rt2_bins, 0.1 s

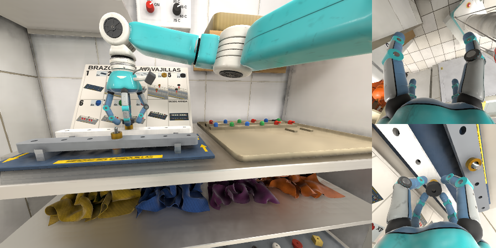R 532 -113 70, -2 1 -100, 23 97 0, 39, tips 0 -26 123, 27 0 123, 0 26 123, -26 0 123. L 296 340 127, -1 0 -100, 0 -100 0, 126, tips 0 73 123, 73 0 123, 0 -73 123, -73 0 123. Base. Head -34 12. Camera 155 -52 129, 81 -55 -20, -56 -83 0

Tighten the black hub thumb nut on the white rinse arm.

0 128 128 128 129 127 168 175 128 128 128 128 128 128 128 128 128 128 128 128 128 128 128 128 128 128 0 128 128 128 128 128 128 128 128 128 128 128 128 128 128 128 128 128
